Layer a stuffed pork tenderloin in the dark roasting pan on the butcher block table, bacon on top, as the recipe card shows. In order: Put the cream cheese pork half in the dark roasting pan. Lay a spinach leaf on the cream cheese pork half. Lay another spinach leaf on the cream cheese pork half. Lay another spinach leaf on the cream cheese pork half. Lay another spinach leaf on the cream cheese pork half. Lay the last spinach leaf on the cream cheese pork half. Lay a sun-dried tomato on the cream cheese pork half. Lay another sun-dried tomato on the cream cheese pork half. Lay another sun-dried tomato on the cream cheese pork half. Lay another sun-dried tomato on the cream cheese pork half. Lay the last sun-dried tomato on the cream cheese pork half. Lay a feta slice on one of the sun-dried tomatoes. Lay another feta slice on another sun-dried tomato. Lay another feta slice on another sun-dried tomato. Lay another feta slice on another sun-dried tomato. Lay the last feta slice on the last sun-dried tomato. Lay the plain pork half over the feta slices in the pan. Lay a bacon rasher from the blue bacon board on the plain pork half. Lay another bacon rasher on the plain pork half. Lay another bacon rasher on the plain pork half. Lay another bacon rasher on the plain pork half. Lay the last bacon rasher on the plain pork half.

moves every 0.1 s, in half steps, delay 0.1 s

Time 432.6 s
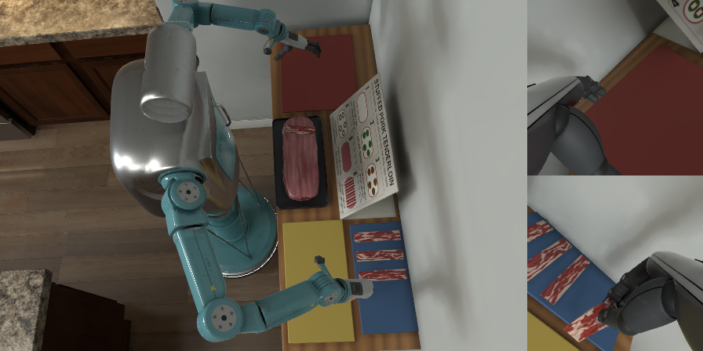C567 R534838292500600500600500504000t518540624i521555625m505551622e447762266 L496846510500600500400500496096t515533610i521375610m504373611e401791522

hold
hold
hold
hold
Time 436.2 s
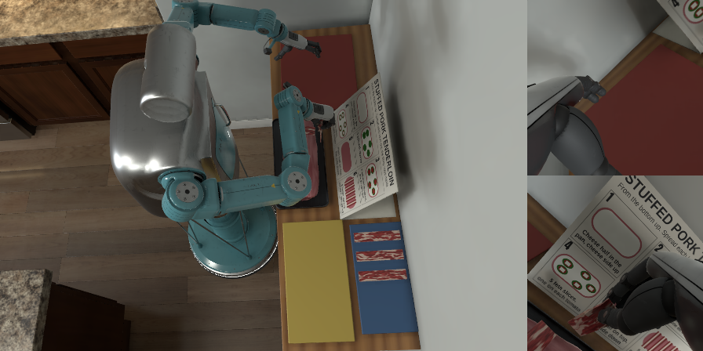C567 R513836430500600500600500503000t518540624i521555625m505551622e488788356 L496846510500600500400500496096t515533610i521375610m504373611e401791522

R450552499e486528502
R446552499
R444550497
R440546495e466548499
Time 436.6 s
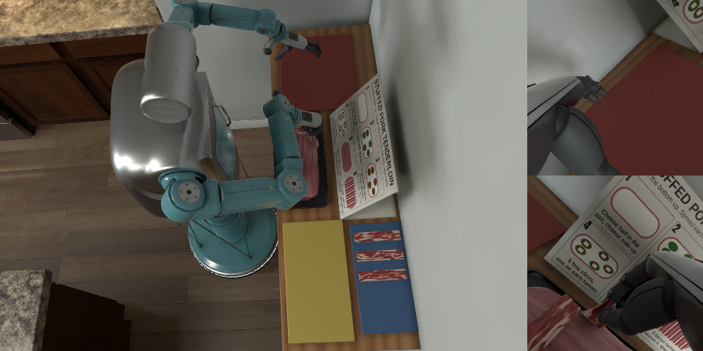C567 R502847430500600500600500503000t518540624i521555625m505551622e484795356 L496846510500600500400500496096t515533610i521375610m504373611e401791522

R438540497e460554499
R440532497e456552501
R450524499e464540501
R462516499e472530502
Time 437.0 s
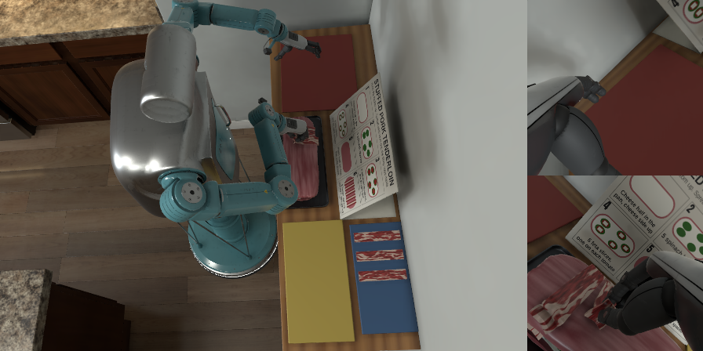C567 R491854429500600500600500503000t518540624i521555625m505551622e478803356 L496846510500600500400500496096t515533610i521375610m504373611e401791522

R478508500e484518502
Re492506500
hold
hold
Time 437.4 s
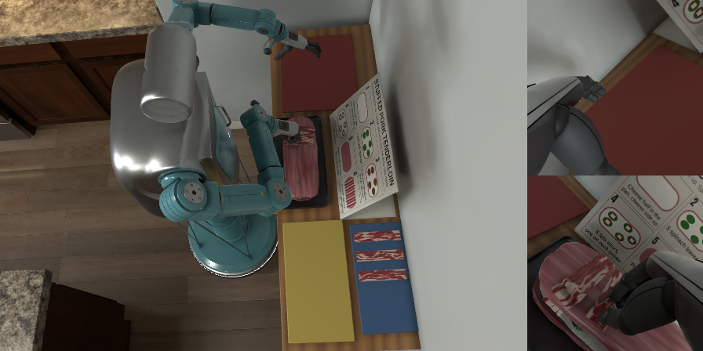C567 R486856429500600500600500503000t518540624i521555625m505551622e474807356 L496846510500600500400500496096t515533610i521375610m504373611e401791522

Rt497495500i500504501m499508503
Rt497487500i500511501m499516504
Rt497480499i499519500m500517502
R502498500t499481500i500518500m500514500
